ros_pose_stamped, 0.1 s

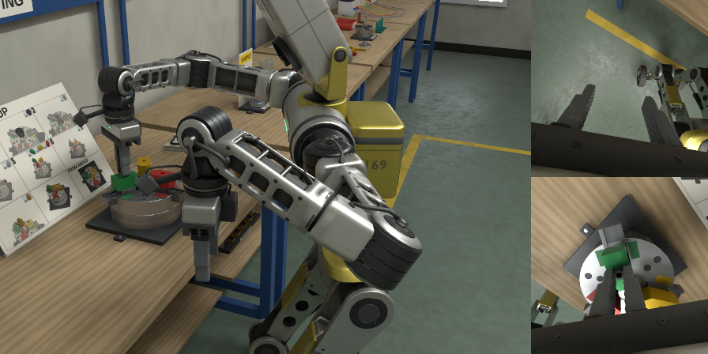R 481 -83 145, 0 1 -100, 57 -82 -1, 12. L 260 420 222, 0 0 -100, -13 -99 0, 62. Base. Camera 210 1190 725, -4 -90 -43, -100 4 2
right_pose: {position: {x: 0.4812, y: -0.0830, z: 0.1451}, orientation: {x: -0.954, y: -0.299, z: 0.000, w: 0.003}}
right_gripper: {position: 0.0118}
left_pose: {position: {x: 0.2598, y: 0.4196, z: 0.2218}, orientation: {x: -0.998, y: 0.068, z: -0.001, w: 0.000}}
left_gripper: {position: 0.0615}
base: {forward: 0.0000, left: 0.0000, turn_left: 0.000}

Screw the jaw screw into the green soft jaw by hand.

right_pose: {position: {x: 0.4811, y: -0.0832, z: 0.1448}, orientation: {x: -0.996, y: -0.095, z: -0.001, w: 0.003}}
right_gripper: {position: 0.0000}
left_pose: {position: {x: 0.2598, y: 0.4196, z: 0.2217}, orientation: {x: -0.998, y: 0.068, z: -0.001, w: 0.000}}
base: {forward: -0.0001, left: 0.0000, turn_left: 0.000}
